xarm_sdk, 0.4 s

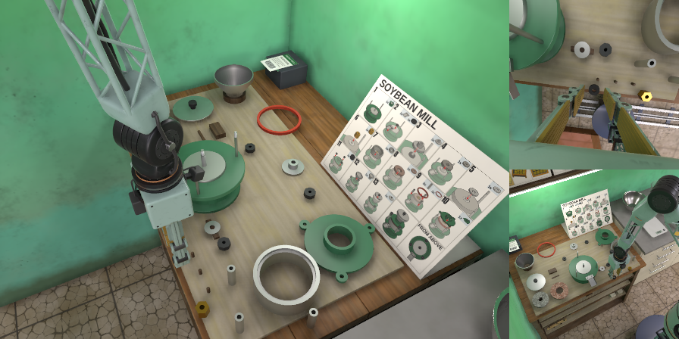R 527 288 64, 0 1 -100, -1 -100 -1, 50. Base. Camera 463 -241 835, 31 62 -72, 90 -44 0
arm.set_servo_cartesian([527.1, 287.5, 63.7, -179.7, 0.1, -0.4])
arm.set_gripper_position(243)
base.move(0.0, 0.0, 0.0)

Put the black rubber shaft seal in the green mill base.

arm.set_servo_cartesian([527.5, 288.6, 44.3, -179.8, 0.0, -0.5])
